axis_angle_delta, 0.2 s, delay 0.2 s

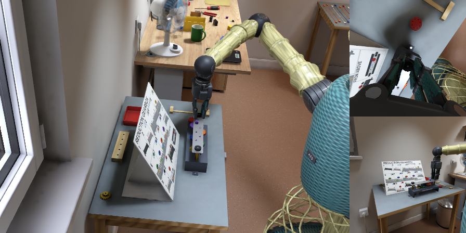R 530 -398 127, 0 0 -100, -99 11 0, 22. Camera 1021 1069 1123, -21 -81 -55, -98 21 7

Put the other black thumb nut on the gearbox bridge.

position: 0.0 -0.1 -0.3; rotation: 0.02 0.00 -1.00 6.4; gripper: 1.2
